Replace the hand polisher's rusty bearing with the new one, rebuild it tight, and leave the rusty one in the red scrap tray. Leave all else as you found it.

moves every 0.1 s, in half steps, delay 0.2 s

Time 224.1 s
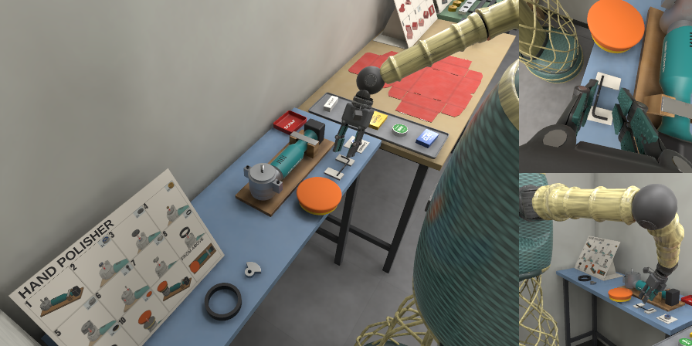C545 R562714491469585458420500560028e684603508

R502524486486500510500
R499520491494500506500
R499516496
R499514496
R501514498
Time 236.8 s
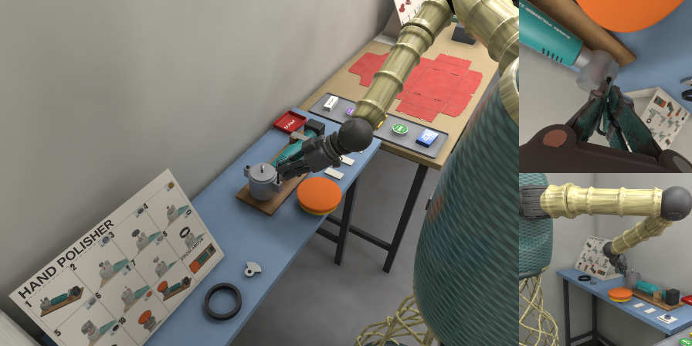C545 R511695450424564513483500401005e627600520

hold
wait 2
R501502498
hold
R501504498
hold
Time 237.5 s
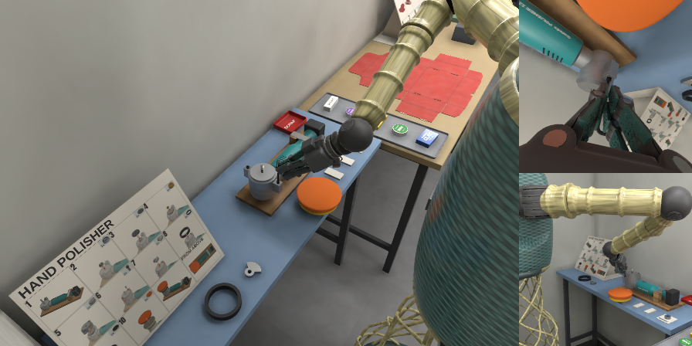C545 R511695450424564513483500401005e627600520

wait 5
R499500497
R498500499501500498514
R498500499500500500511
hold
hold
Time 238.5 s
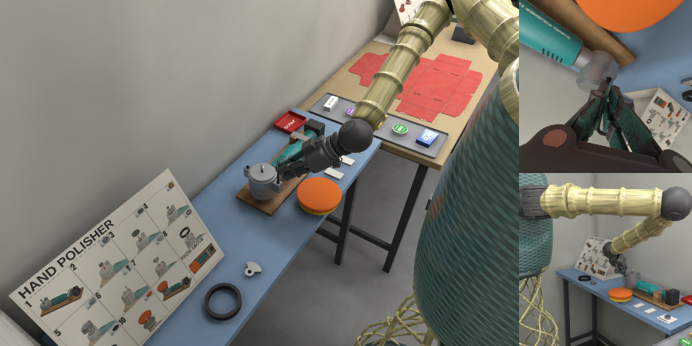C545 R511695450424564513483500401005e626600520

R500498500
hold
hold
hold
hold
hold
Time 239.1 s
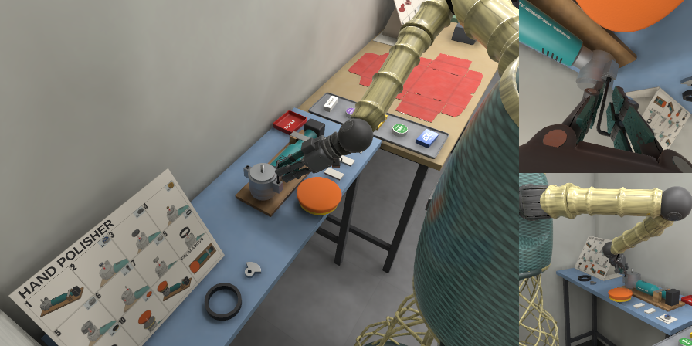C545 R511695450424564513483500401017e627601520

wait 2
R507498498
R516498497
R525498495
R529498494
R525494495497504497500
R518488495495508496500
